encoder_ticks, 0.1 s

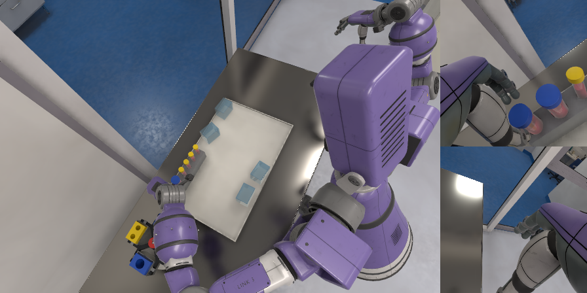R joints 6 65 66 115 71 -106 12, 323 -517 283, 0 0 -100, 96 -27 0, 96, tips 15 -12 123, 21 106 124, 4 106 125, -12 107 122. L joints 117 73 -103 109 59 -57 55, 525 335 127, 0 0 -100, -99 -13 0, 46, tips 15 -17 124, 24 -78 125, 7 -78 125, -10 -40 66. Torso joints 466. Base. Camera 150 319 1030, 34 -25 -91, -76 -64 -11
2112,2792,2794,3360,2856,843,2188,96,15,-12,123,21,106,124,4,106,125,-12,107,122,3379,2875,878,3290,2722,1395,2670,46,15,-17,124,24,-78,125,7,-78,125,-10,-40,66,466,0,0,2048

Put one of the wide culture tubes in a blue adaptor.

2112,2792,2794,3360,2856,843,2188,96,15,-12,123,21,106,124,4,106,125,-13,107,122,3367,2873,875,3288,2709,1406,2678,51,15,-15,124,24,-79,125,7,-79,125,-10,-40,66,466,0,0,2048
